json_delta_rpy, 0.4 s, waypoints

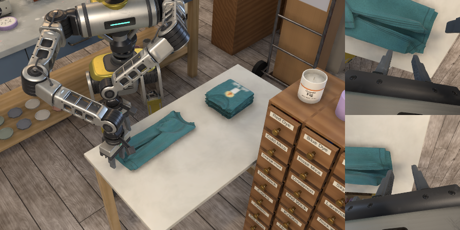R 495 -117 78, -6 -4 -100, 68 -74 -1, 42. L 371 -73 86, 8 11 -99, 50 -87 -5, 45. Base. Camera 1393 -138 1139, -70 18 -70, 27 96 -2

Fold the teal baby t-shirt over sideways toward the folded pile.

{"right": {"position": {"x": -8.3, "y": 39.1, "z": -25.4}, "rotation": {"roll": 0.5, "pitch": 5.9, "yaw": -14.8}}, "left": {"position": {"x": 35.8, "y": -45.5, "z": -34.6}, "rotation": {"roll": 2.1, "pitch": 1.3, "yaw": -3.8}, "grip": 0.38}}
